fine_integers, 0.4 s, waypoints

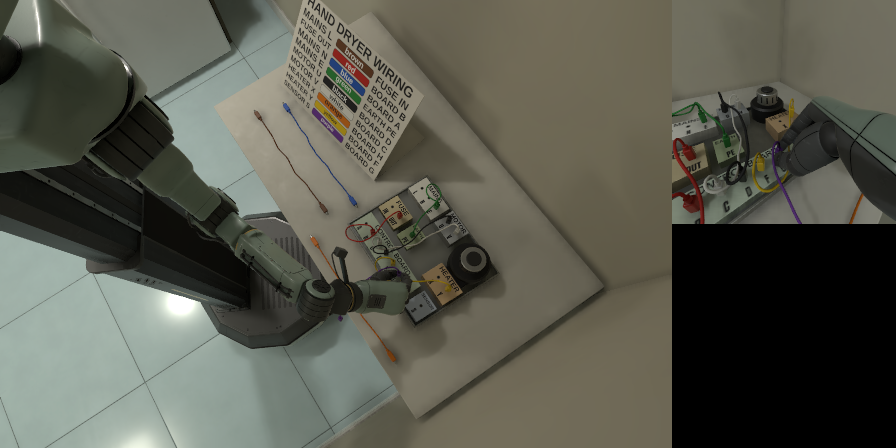R 498 -173 942, 31 43 -85, 89 -44 10, 0, tips 20 43 149, 21 68 151, 8 54 75, -14 52 67. Base. Camera 416 -348 2045, -5 28 -96, 99 -9 -8
49796,-17325,94224,-23882,-15292,-7600,0,1954,4348,14879,2149,6838,15081,841,5401,7540,-1352,5168,6697,0,0,0

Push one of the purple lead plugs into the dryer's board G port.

49941,-17380,93603,-23886,-15341,-7569,0,2320,7382,13621,2748,3737,13630,834,5383,7489,-1347,5243,6621,-1,1,0
